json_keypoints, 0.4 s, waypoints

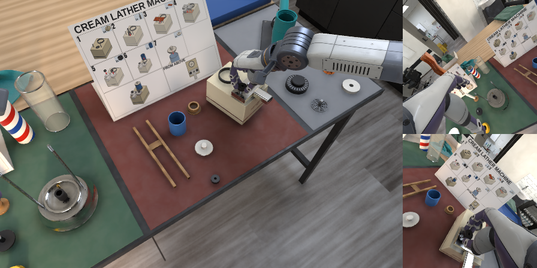R 648 -326 147, 3 0 -100, 97 26 2, 16, tips 14 32 124, 24 62 126, 6 64 125, -10 42 56, -22 41 51. L 564 233 408, 0 0 -100, -100 0 0, 96, tips 15 12 123, 21 -106 124, 4 -106 125, -13 -107 122, -28 -104 102. Camera 227 82 794, 45 -29 -84, -54 -84 0
{"right": {"points": [645.1, -325.9, 267.0, 630.8, -330.9, 146.6, 665.5, -321.7, 147.4], "thumb": [14.5, 31.8, 124.2], "index": [23.8, 61.7, 125.6], "middle": [5.9, 63.7, 125.4], "ring": [-10.0, 42.2, 56.2], "little": [-21.8, 41.5, 51.3]}, "left": {"points": [564.1, 233.3, 528.4, 506.0, 233.2, 408.4, 622.0, 233.3, 408.3], "thumb": [15.0, 12.0, 123.1], "index": [21.1, -105.6, 124.2], "middle": [4.0, -106.2, 125.3], "ring": [-12.6, -106.9, 121.5], "little": [-28.2, -104.4, 102.2]}}

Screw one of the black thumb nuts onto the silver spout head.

{"right": {"points": [645.0, -325.8, 265.0, 637.8, -329.0, 144.7, 658.3, -323.5, 145.3], "thumb": [15.9, 48.5, 119.1], "index": [22.3, 53.3, 122.9], "middle": [5.9, 55.7, 121.4], "ring": [-10.0, 43.2, 55.2], "little": [-21.1, 40.6, 52.3]}}
